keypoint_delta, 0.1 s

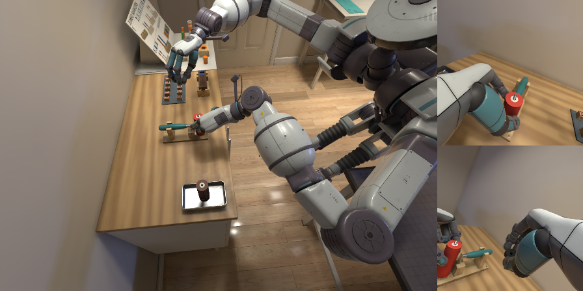R -156 489 654, -27 84 -47, -60 -53 -60, 14, tips 21 41 152, 33 74 153, 9 77 153. L -85 594 520, -48 72 49, 72 0 70, 20, tips 22 -30 153, 23 -85 155, 9 -56 79. Base. Camera 1556, -1 82 57, 100 2 0

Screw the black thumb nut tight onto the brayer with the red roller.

R506496467506505514523524527t501524492i499490496m499486493 L501499499506500506495500495t499507500i499493500m500501504 B500500500
